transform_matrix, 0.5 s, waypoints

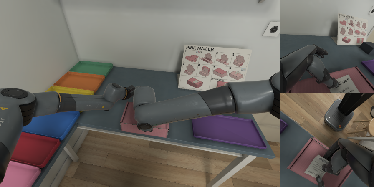R 534 26 883, 77 -3 -64, -64 2 -77, 14, tips 14 21 123, 24 52 124, 6 51 125, -13 47 121. L 681 56 865, -3 -71 -70, -100 2 1, 96, tips 20 8 122, 29 -105 124, 6 -105 125, -18 -105 121. Base. Head 9 41. Camera 132 12 1396, 74 11 -66, 15 -99 0
right matrix: -0.031 -0.642 0.766 0.534 -0.999 0.015 -0.028 0.026 0.006 -0.767 -0.642 0.883; gripper: 0.014; thumb: 0.014 0.021 0.123; index: 0.024 0.052 0.124; middle: 0.006 0.051 0.125; ring: -0.013 0.047 0.121
left matrix: -0.006 -1.000 -0.028 0.681 -0.702 0.024 -0.711 0.056 0.712 0.015 -0.702 0.865; gripper: 0.096; thumb: 0.020 0.008 0.122; index: 0.029 -0.105 0.124; middle: 0.006 -0.105 0.125; ring: -0.018 -0.105 0.121
base: 0.000 0.000 0.000
head: 0.150 0.720

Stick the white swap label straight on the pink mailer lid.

right matrix: -0.031 -0.643 0.766 0.535 -0.999 0.015 -0.028 0.027 0.006 -0.766 -0.643 0.883; gripper: 0.015; index: 0.024 0.052 0.123; middle: 0.006 0.051 0.124
left matrix: -0.026 -1.000 -0.015 0.681 -0.708 0.029 -0.706 0.059 0.706 -0.007 -0.708 0.862; gripper: 0.094; thumb: 0.007 0.004 0.121; ring: -0.017 -0.105 0.121
base: 0.000 0.000 0.001
head: 0.151 0.720
